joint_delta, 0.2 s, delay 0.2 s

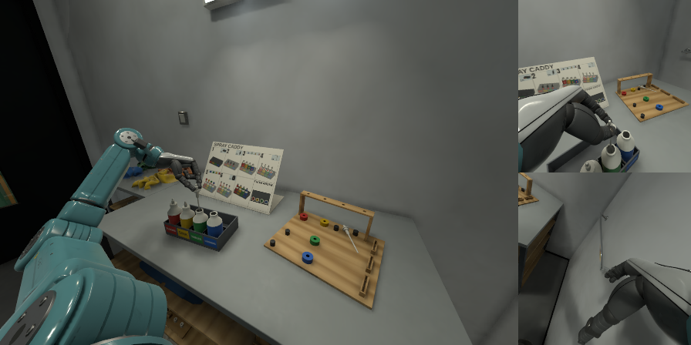R joints 29 88 51 121 104 -115 33, 333 -413 311, 0 0 -100, 100 0 0, 96, tips 15 -12 123, 21 106 124, 4 106 125. L joints 142 117 -81 83 111 -97 3, 302 609 212, 22 -58 -79, -95 -29 -6, 1, tips 16 -35 124, 17 -56 126, 6 -45 62. Torso joints 179. Base. Head 55 21. Camera 179 77 451, 53 77 -35, 82 -57 0

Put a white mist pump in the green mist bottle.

R499498499502498500500500t500500500i500500500m500500500 L534559405526490551446499t501491497i501509497m500500500 T501 B500500500 E499500
